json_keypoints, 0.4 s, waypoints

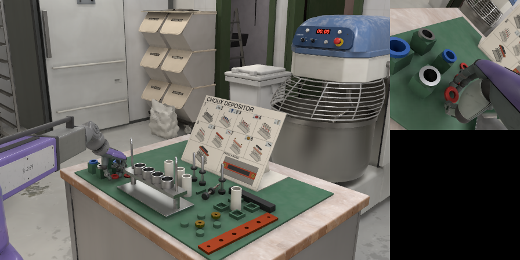R 667 441 928, 0 0 -100, 100 8 0, 27, tips 15 27 121, 24 69 122, 6 68 123, -8 28 65, -16 31 56. Base. Camera -67 -809 1550, 65 70 -30, 74 -68 0
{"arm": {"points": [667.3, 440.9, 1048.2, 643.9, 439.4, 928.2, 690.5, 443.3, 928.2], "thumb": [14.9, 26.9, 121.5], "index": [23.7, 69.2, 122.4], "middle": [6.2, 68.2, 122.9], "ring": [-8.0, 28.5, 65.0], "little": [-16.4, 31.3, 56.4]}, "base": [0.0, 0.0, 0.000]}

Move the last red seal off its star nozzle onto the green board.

{"arm": {"points": [667.7, 441.1, 1042.4, 651.2, 440.1, 922.4, 683.1, 442.7, 922.3], "thumb": [15.2, 35.2, 119.4], "index": [23.0, 65.2, 121.8], "middle": [6.1, 63.0, 121.4], "ring": [-8.2, 28.5, 63.3], "little": [-15.8, 31.5, 57.3]}, "base": [0.2, 0.0, 0.000]}
